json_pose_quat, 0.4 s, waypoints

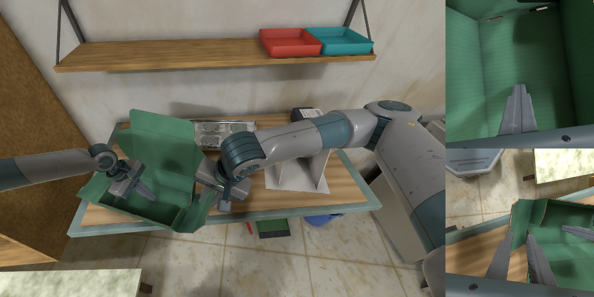R 426 44 1017, 15 31 -94, 27 90 34, 24. L 532 278 850, 3 -33 -94, -95 29 -13, 0. Base. Head 0 46. Camera 133 1 1538, 69 0 -72, 0 -100 0
{"right": {"position": [0.426, 0.044, 1.017], "rotation": [0.049, 0.149, 0.973, 0.169], "gripper": 0.024}, "left": {"position": [0.532, 0.278, 0.850], "rotation": [0.087, 0.580, -0.797, 0.143], "gripper": 0.000}, "base": [0.000, 0.000, 0.000], "head": [-0.002, 0.802]}

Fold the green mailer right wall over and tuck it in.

{"right": {"position": [0.421, 0.000, 0.961], "rotation": [0.074, 0.139, 0.943, 0.294]}, "left": {"position": [0.531, 0.276, 0.838], "rotation": [0.090, 0.579, -0.798, 0.142]}}
